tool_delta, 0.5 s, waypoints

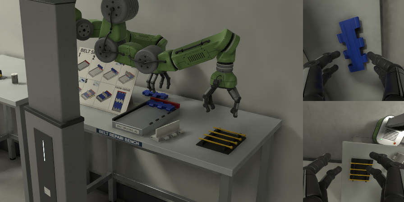R 265 565 1426, 0 100 0, -89 0 46, 87, tips 18 -59 147, 18 44 146, -18 38 146, -18 -37 147. L 46 743 2182, 0 100 0, 73 0 68, 60, tips 18 38 147, 18 -38 147, -18 -45 147, -18 59 147. Base. Camera 795, 0 35 94, 100 -1 0

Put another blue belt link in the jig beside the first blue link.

R500500500500500500499t500500500i500500499m500500500r500500500 L500499533500500500499t500500500i500500500m500500500r500500500 B500500500
